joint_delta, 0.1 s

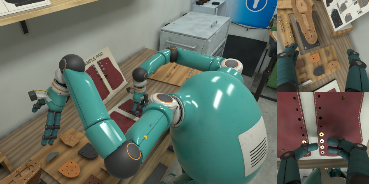R joints 118 14 -74 98 -89 91 1, 326 148 869, 0 0 -100, 31 -95 0, 20, tips 0 -19 129, 12 18 130, -12 18 130. L joints 117 146 -62 119 -94 104 -6, 244 626 1129, 20 54 -82, 98 -7 19, 126, tips 0 75 145, 12 -74 147, -12 -74 147. Torso joints 390. Base. Camera -338 676 1611, 64 -50 -58, -62 -79 0

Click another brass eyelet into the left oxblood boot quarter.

R498544513535514511493503t500498500i500502500m500502500 L500500501500500501501500 B500500500
